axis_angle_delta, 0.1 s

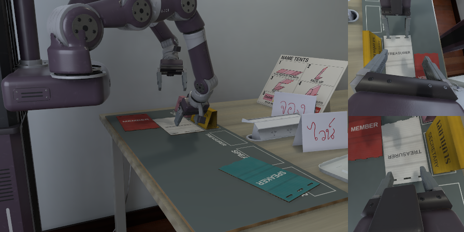R 465 106 57, -4 64 -77, 100 6 -1, 74. L 450 236 169, -16 -62 -77, -98 20 3, 94. Base. Camera 29 -977 400, 32 91 -27, 94 -33 0

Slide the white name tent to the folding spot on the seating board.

right position: 0.0 0.1 -0.3; rotation: -0.12 0.12 -0.99 0.5; gripper: 7.9
left position: 0.0 0.0 0.0
base: 0.0 0.0 0.0
